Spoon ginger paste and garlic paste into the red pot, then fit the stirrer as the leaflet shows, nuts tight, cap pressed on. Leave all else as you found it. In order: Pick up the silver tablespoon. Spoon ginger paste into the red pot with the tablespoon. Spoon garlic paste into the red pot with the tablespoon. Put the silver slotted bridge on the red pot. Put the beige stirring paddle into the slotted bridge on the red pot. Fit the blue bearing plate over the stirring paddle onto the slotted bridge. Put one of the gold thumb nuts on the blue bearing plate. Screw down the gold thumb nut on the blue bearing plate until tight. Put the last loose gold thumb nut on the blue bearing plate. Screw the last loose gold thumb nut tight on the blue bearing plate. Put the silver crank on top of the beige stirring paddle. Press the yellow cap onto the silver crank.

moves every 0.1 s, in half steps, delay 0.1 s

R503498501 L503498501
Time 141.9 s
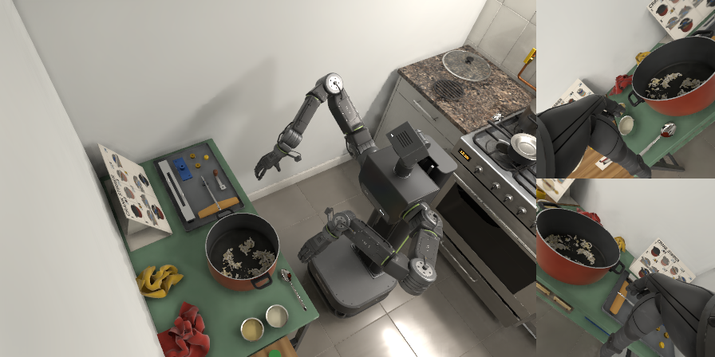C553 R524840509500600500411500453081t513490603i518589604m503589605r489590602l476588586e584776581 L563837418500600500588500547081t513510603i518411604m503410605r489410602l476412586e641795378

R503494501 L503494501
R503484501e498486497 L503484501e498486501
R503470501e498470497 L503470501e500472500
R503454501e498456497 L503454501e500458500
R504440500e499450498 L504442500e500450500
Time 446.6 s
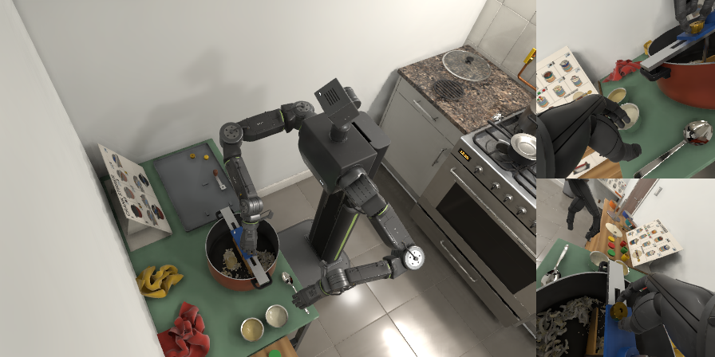C553 R508857426501600500496500400007t503526605i522554606m506537560r492534553l482534548e483792518 L556871387489597521588500548035t513485605i518437605m503437605r490436602l476434592e653830413

Rt497496500i502502500
Rt498495500i502503500
Rt501494500i499504500
Rt506494500i494505500
Rt510495500i491504500
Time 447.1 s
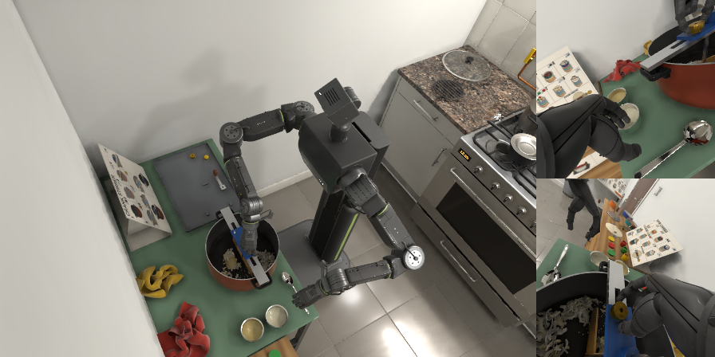C553 R508857427501600500496500400014t502521604i523557606m506537560r492534553l482534548e483792518 L556871387489597521588500548035t513485605i518437605m503437605r490436602l476434592e653830413

Rt509497500i491503500
Rt499501500i500499500
Rt502500500i497501499m500499503r500500502l500500501
Rt502500500l500499502
Ri497501500r500499503
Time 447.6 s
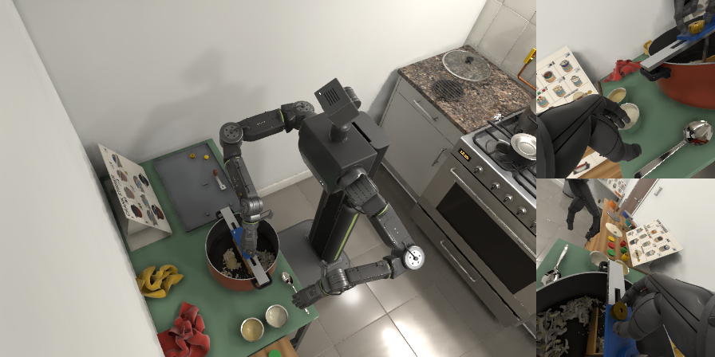C553 R508857426501600500496500400018t510518604i515560605m506537561r492534554l482533548e483792518 L556871387489597521588500548035t513485605i518437605m503437605r490436602l476434592e653830413

hold
Rl500500501
hold
hold
hold
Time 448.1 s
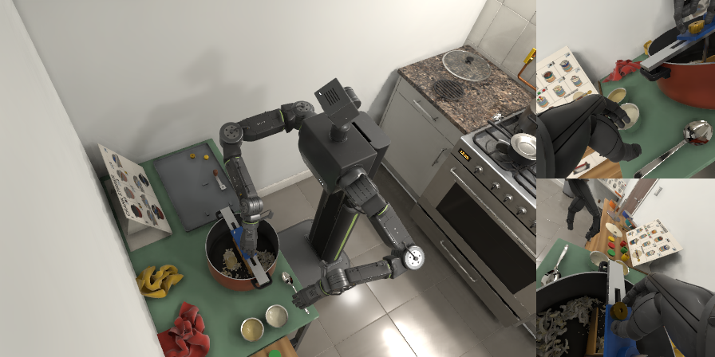C553 R508857426501600500496500400018t512518604i513561606m506536562r492533556l482533550e483792518 L556871387489597521588500548035t513485605i518437605m503437605r490436602l476434592e653830413

hold
hold
hold
hold
hold
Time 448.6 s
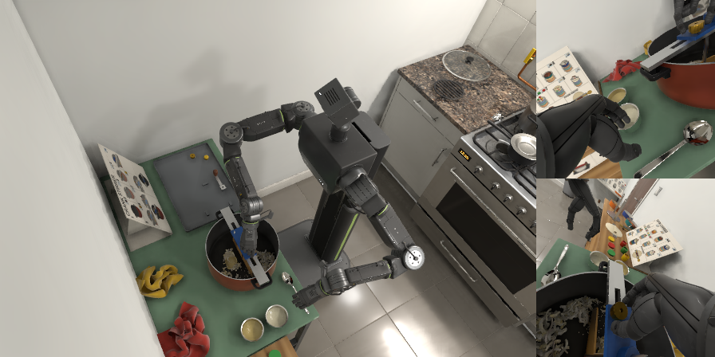C553 R508857426501600500496500400018t512518604i513561606m506536562r492533556l482533550e483792518 L556871387489597521588500548035t513485605i518437605m503437605r490436602l476434592e653830413

hold
hold
hold
hold
hold
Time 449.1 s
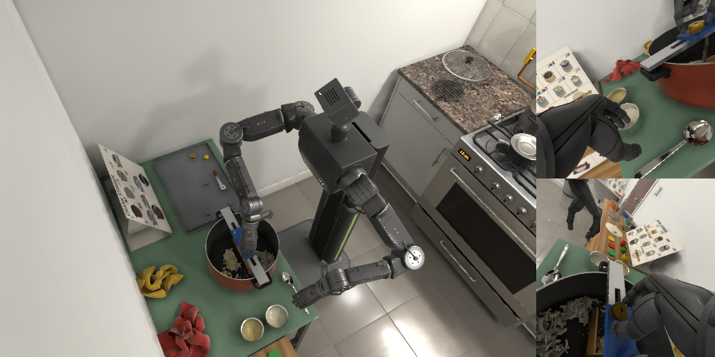C553 R508857426501600500496500400018t512518604i513561606m506536562r492533556l482533550e483792518 L556871387489597521588500548035t513485605i518437605m503437605r490436602l476434592e653830413

hold
R504500502
R506500503
hold
hold
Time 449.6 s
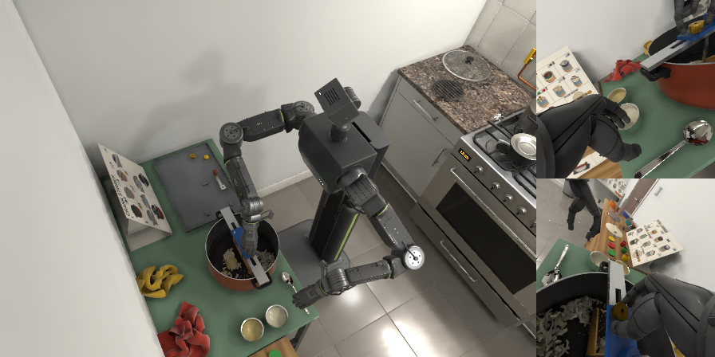C553 R508857426501600500496500400018t512518604i513561606m506536562r492533556l482533550e483792518 L556871387489597521588500548035t513485605i518437605m503437605r490436602l476434592e653830413

hold
hold
hold
hold
Rt500504500i499495500
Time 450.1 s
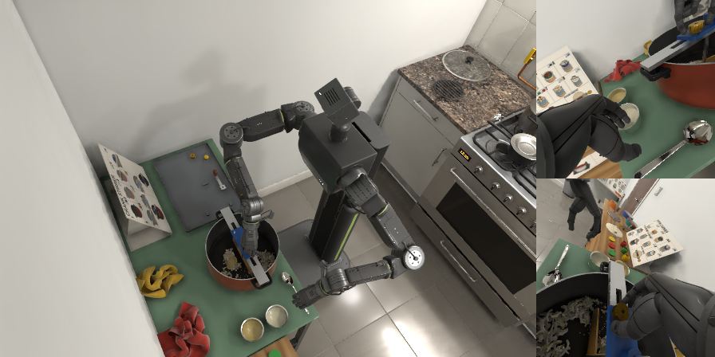C553 R508857426501600500496500400018t512518604i513561606m506536562r492533556l482533550e483792518 L556871387489597521588500548035t513485605i518437605m503437605r490436602l476434592e653830413

Rt500505500i499494500
Ri500494500
Rt500499500i501493500
Rt501503500i501495499r500500499
Rt501508498i501491497m500500498r500500498l500500498
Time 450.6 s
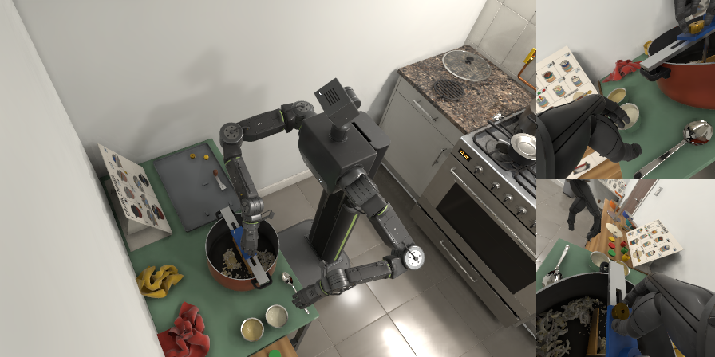C553 R508857426501600500496500400014t512520605i513556606m506536562r492533556l482533550e483792518 L556871387489597521588500548035t513485605i518437605m503437605r490436602l476434592e653830413

Rt501511498i501490497m500500497r500500497l501500498
Rt501512497i501489497
Rm500500497r500500497l501500498
Rm500500497
Rt501510498r500500498l500500498
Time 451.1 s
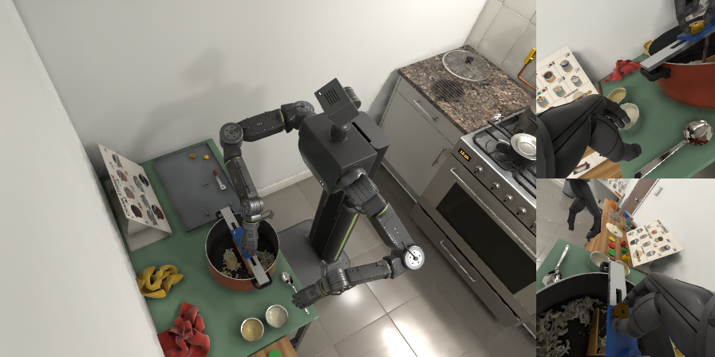C553 R508857426501600500496500400012t513521604i512555606m506536559r492533552l483533548e483793518 L556871387489597521588500548035t513485605i518437605m503437605r490436602l476434592e653830413

Rm500500497r500500498l500500498
hold
Rm500500497r500500498l500500498
hold
hold
